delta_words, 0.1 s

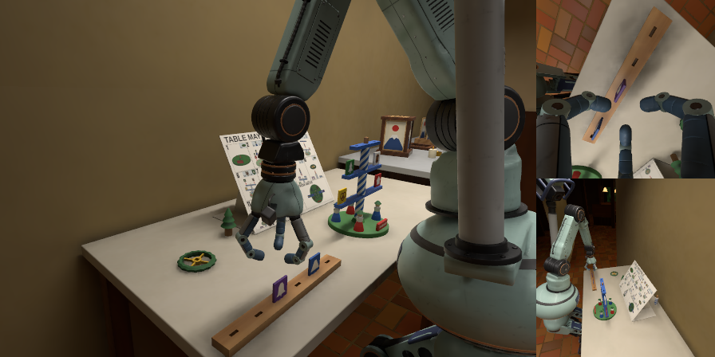R 20 294 532, 0 100 0, -76 0 65, 43, tips 0 -30 132, 26 15 133, -25 15 133. Base. Camera 393, 1 26 96, 100 -2 0

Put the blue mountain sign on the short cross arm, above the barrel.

R away 1 tipaway 0 close 1t500500500i500501500m500500500 B500469500
